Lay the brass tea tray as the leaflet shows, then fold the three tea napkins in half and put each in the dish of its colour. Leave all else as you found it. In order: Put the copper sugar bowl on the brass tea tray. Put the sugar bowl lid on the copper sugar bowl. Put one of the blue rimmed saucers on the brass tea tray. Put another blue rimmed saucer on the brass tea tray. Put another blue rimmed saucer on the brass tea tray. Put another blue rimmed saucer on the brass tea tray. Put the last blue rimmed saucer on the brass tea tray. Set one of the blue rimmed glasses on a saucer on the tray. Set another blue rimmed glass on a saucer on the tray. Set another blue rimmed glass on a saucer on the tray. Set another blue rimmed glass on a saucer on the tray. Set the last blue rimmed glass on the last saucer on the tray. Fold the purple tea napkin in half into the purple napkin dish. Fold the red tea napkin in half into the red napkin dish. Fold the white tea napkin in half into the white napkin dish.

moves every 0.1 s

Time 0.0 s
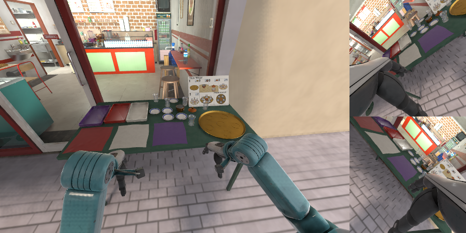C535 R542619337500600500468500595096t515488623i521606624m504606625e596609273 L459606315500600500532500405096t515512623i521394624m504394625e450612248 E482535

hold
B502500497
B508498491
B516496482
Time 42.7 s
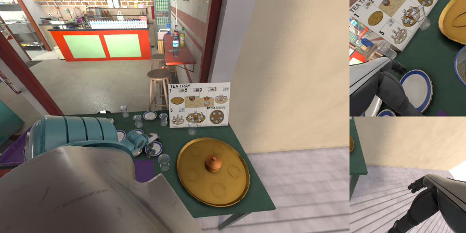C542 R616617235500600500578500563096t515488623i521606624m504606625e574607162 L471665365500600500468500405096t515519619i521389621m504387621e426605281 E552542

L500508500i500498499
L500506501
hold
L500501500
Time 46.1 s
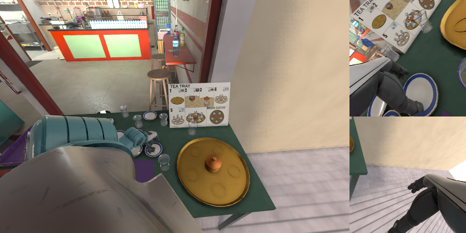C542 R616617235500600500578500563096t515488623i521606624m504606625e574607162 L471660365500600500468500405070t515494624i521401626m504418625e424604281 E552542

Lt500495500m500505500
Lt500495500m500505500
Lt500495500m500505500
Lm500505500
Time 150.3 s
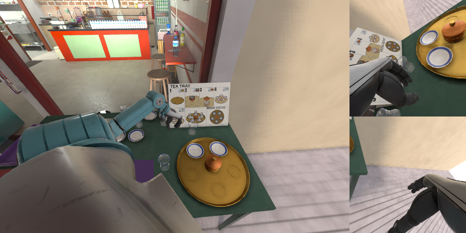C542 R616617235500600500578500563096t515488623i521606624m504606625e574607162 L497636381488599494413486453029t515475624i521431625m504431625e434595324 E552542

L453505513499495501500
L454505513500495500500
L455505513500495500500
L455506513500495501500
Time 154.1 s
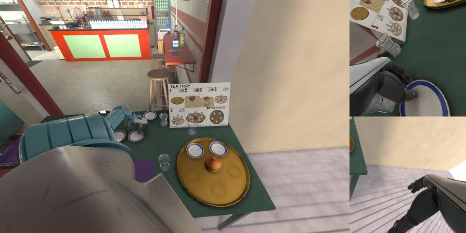C542 R616617235500600500578500563096t515488623i521606624m504606625e574607162 L447665396489599491421486441012t515468625i521440625m504442626e429594321 E552542

Lt500493499i500505500m500500499
Lt500499499i500503500
Lt500492497i500503498m500504498
Lt501487496i499506497m500507498
Lt502482494i499509496m500508497
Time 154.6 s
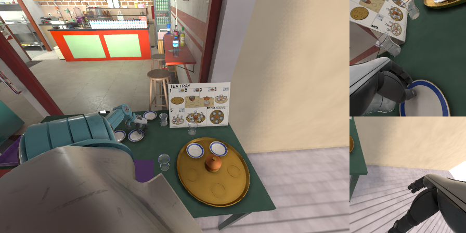C542 R616617235500600500578500563096t515488623i521606624m504606625e574607162 L447665396488599491421485441007t515465624i521442625m504443626e429594321 E552542

L500500500
L500498500
L500495500i500509497
L500493500
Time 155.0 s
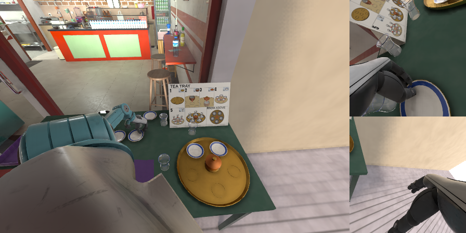C542 R616617235500600500578500563096t515488623i521606624m504606625e574607162 L447664396488599491421485441004t515463624i521443624m504444625e428593321 E552542

L500491500
L500490500
L499490499
L498489498t501489496
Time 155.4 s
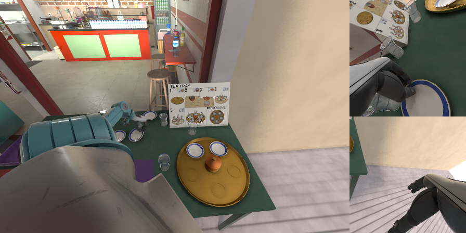C542 R616617235500600500578500563096t515488623i521606624m504606625e574607162 L447660396488599491421485441000t516460623i521445624m504445624e426592320 E552542

L497489498
L497489498
L497490498
L496490497m500503499
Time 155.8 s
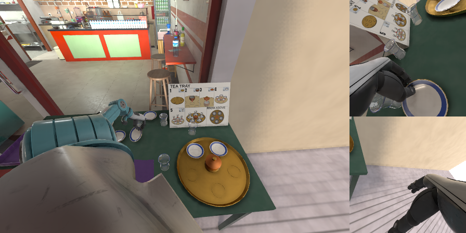C542 R616617235500600500578500563096t515488623i521606624m504606625e574607162 L445655395488599491421486441000t516460623i521446624m504446624e423591318 E552542

L496490497
L495490497
L495490497
L495490496
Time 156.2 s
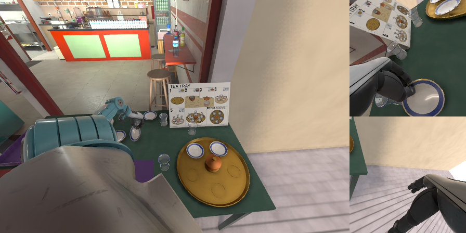C542 R616617235500600500578500563096t515488623i521606624m504606625e574607162 L443651394489599491421486441000t516460623i521446623m504447624e421590316 E552542

L496489497
L497489498
L499490499
L499491499
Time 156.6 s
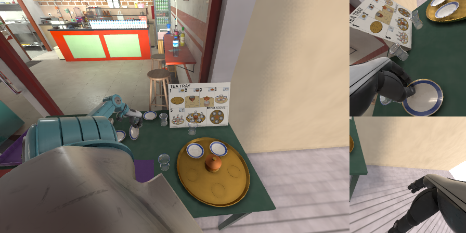C542 R616617235500600500578500563096t515488623i521606624m504606625e574607162 L442647393489599491421486441000t516460623i521446623m504447624e419589315 E552542

L499493499
hold
hold
hold
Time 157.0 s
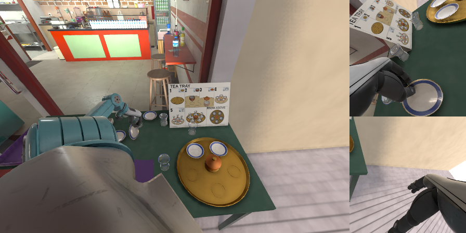C542 R616617235500600500578500563096t515488623i521606624m504606625e574607162 L442646392489599491421486441000t516460623i521446623m504447624e418588315 E552542

L503498499
L507496497
L510494496
L513493495
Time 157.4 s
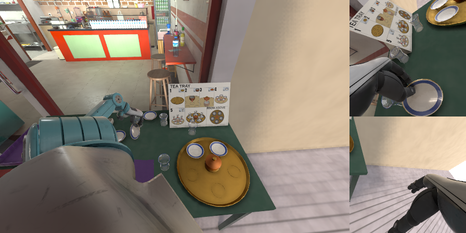C542 R616617235500600500578500563096t515488623i521606624m504606625e574607162 L445644391489599492421486441000t516460623i521446623m504447624e418588314 E552542

L515492494
L517492492
L520491491
L524490491
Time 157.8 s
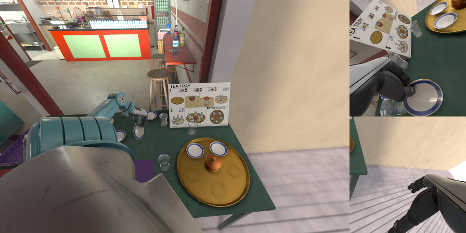C542 R616617235500600500578500563096t515488623i521606624m504606625e574607162 L453640388488599491421486441000t516460623i521446623m504447624e417589313 E552542

L527491491
L530492491
L533493491
L535493491
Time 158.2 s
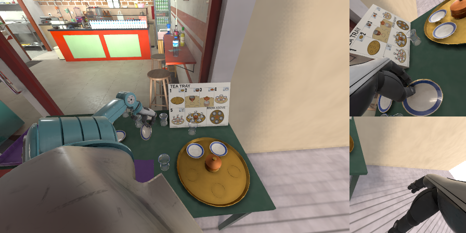C542 R616617235500600500578500563096t515488623i521606624m504606625e574607162 L466637385488599491421486441000t516460623i521446623m504447624e418590313 E552542

L536494491
L537494491
L537495491
L537495491
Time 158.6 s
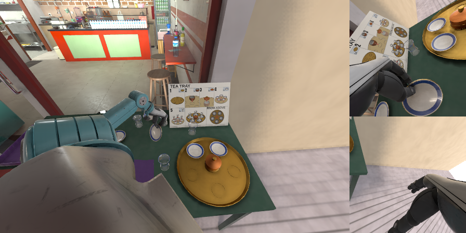C542 R616617235500600500578500563096t515488623i521606624m504606625e574607162 L481635381488599491421485441000t516460623i521446623m504447624e422592316 E552542

L537495491t500490496i499505498m500502500
L536495491
L536495491
L536495490e520508509
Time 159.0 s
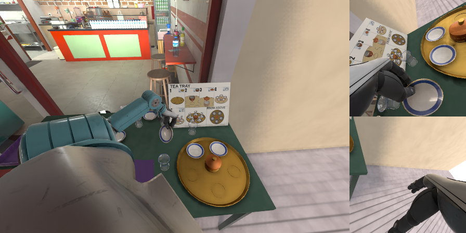C542 R616617235500600500578500563096t515488623i521606624m504606625e574607162 L496633378488599491421485441000t515459623i520446623m504447624e429593321 E552542

L536494491
L536494491
L536495491
L536496490
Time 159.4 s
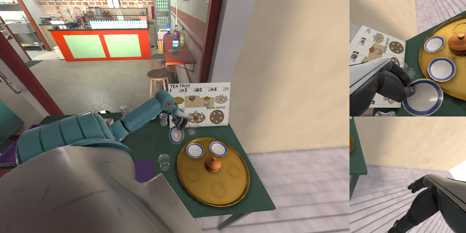C542 R616617235500600500578500563096t515488623i521606624m504606625e574607162 L511631374488599491421485441000t515459623i520446623m504447624e438596325 E552542

L537496491
L537496491
L537497491
L537498491
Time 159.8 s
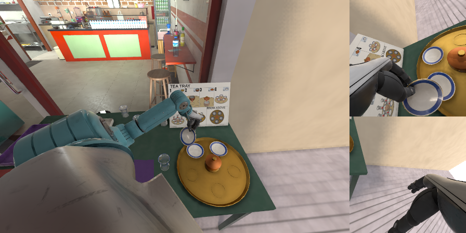C542 R616617235500600500578500563096t515488623i521606624m504606625e574607162 L527630370488599491421485441000t515459623i520446623m504447624e450598329 E552542

L537499491
L537499491
L537500492
L537501492
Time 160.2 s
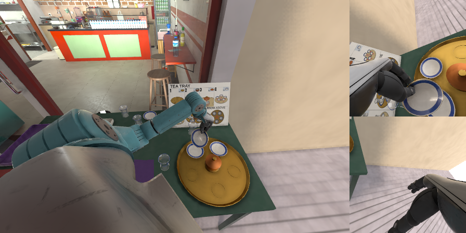C542 R616617235500600500578500563096t515488623i521606624m504606625e574607162 L542630367488599491421485441000t515459623i520446623m504447624e464600330 E552542

L537501491
L537501491
L537501492
L537502491
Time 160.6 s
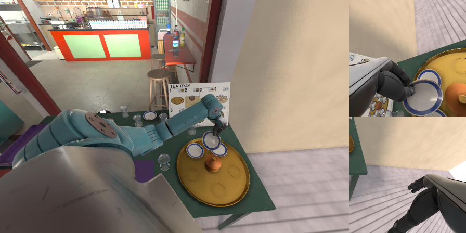C542 R616617235500600500578500563096t515488623i521606624m504606625e574607162 L558630364488599491421485441000t515459623i520446623m504447624e478600330 E552542

L536503489
L535504486
L531506482
L527509477
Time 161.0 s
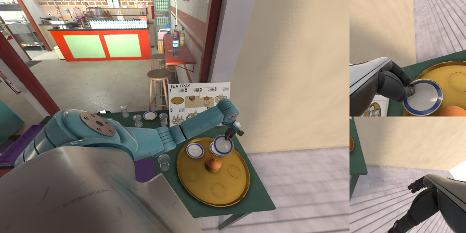C542 R616617235500600500578500563096t515488623i521606624m504606625e574607162 L571633358488599491421485441000t515459623i520446623m504447624e490598327 E552542

L521512473t500491497i500506498m500503499
L517513471
L513513471
L511513473t500489497e505505489
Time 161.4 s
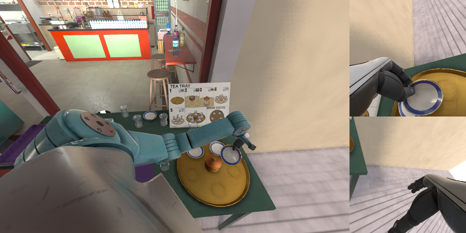C542 R616617235500600500578500563096t515488623i521606624m504606625e574607162 L579638346489599491421486441000t515460623i521447623m504447624e495601321 E552542

L509513476e502502495
L508513479e501502496
L505512482t500488496i500507498m501504499e500501498
L503511484e498500500
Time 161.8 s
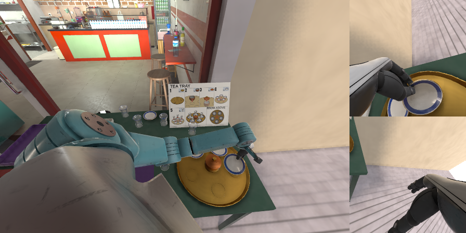C542 R616617235500600500578500563096t515488623i521606624m504606625e574607162 L581643338488599491421486441000t515459624i521446624m504447625e496602319 E552542

L500510487e497501500
L499509490i499508497m500506497
L498508492
L499506494
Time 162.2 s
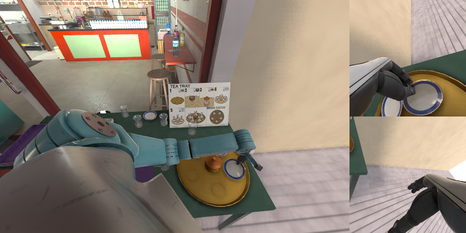C542 R616617235500600500578500563096t515488623i521606624m504606625e574607162 L581647334489599491421486441000t515460624i521447624m504448625e495603318 E552542

L500503496
hold
L500500500
Lt500487495m500504498
hold
L499501500t500488496i500506498
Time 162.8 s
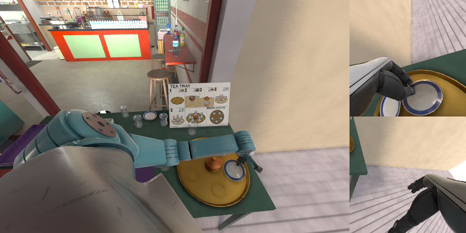C542 R616617235500600500578500563096t515488623i521606624m504606625e574607162 L581648333489599491421486441000t514460624i521447624m504448625e495603317 E552542

L498503499t500490497i500505498
L499505499t500491497m501503499
L502506501i499504498
L505507504t500491497
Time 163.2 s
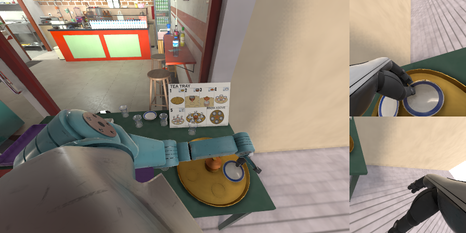C542 R616617235500600500578500563096t515488623i521606624m504606625e574607162 L581650333489599491421486441000t515460624i521447624m504447625e495604317 E552542

L507507505t500492497
L507507505
L507507504
L507507505t500493498
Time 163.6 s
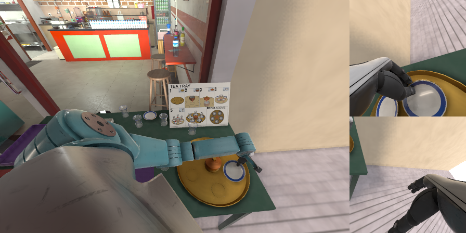C542 R616617235500600500578500563096t515488623i521606624m504606625e574607162 L584653335488599491421485441000t515460624i521446624m505447625e497602317 E552542

L507508505
L506509505
L505509503
L505509503
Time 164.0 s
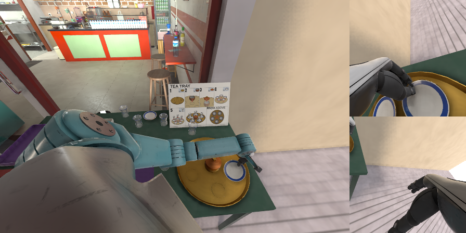C542 R616617235500600500578500563096t515488623i521606624m504606625e574607162 L587656337489599491421485441000t515460624i521446624m505447626e500601316 E552542

L506509503
L505509504
L505509504
L505509503501500499500
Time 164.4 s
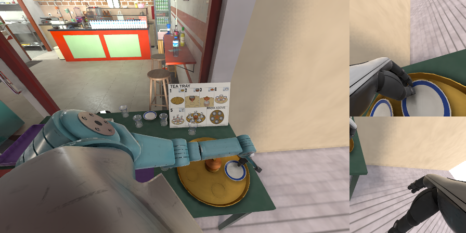C542 R616617235500600500578500563096t515488623i521606624m504606625e574607162 L589660339488599491421485441000t514460624i521444625m504446626e504600315 E552542

L504509503
L502508502
L502506502
L501505501t501494498m500507496
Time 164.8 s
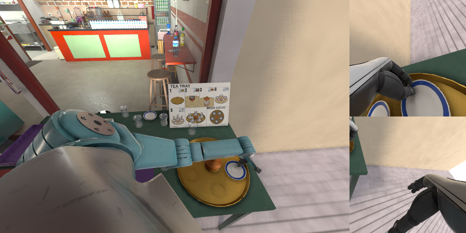C542 R616617235500600500578500563096t515488623i521606624m504606625e574607162 L590663339488599491421486441002t514460624i521442625m504444627e506599315 E552542

hold
L500502501i500508497m500506496
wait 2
L499502500
L497503500
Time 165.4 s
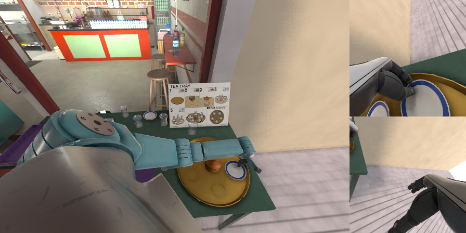C542 R616617235500600500578500563096t515488623i521606624m504606625e574607162 L590663339488599491421486441002t514460624i521442626m504444627e506599315 E552542

hold
L498504501500500500500t501496499i499507498m500506497
Lt500499500i500503499m500502499
Lt500501500i500500499m500499500
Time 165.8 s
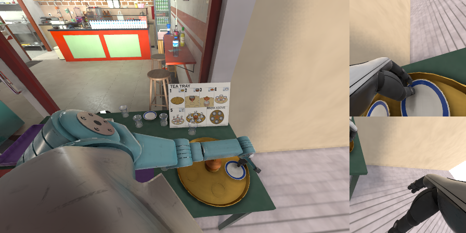C542 R616617235500600500578500563096t515488623i521606624m504606625e574607162 L590663339488599491421485441003t514460624i521441626m504443627e506599315 E552542

Lt500502500i500500499
Lt500503500i500499499m500499499
Lt500504500i500499500m500499499
Lt500504500i500499500m500498499
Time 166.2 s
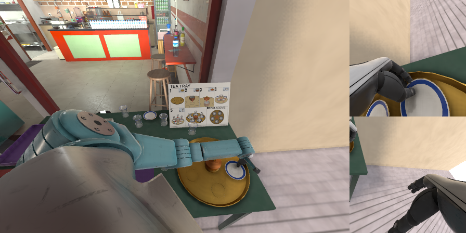C542 R616617235500600500578500563096t515488623i521606624m504606625e574607162 L589664339488599491421485441007t514461623i522438626m504441627e505599315 E552542

Lt500510501i500494500m500492499
Lt501511501m501492499
Lt501506501i499497500m500496499
Lt501503501
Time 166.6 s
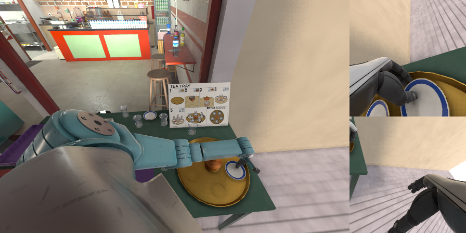C542 R616617235500600500578500563096t515488623i521606624m504606625e574607162 L589664339489599492421486441023t515472625i521433626m504434625e505599315 E552542

Lt500504500i500497500m500497500
Li500498500m500497500
hold
hold
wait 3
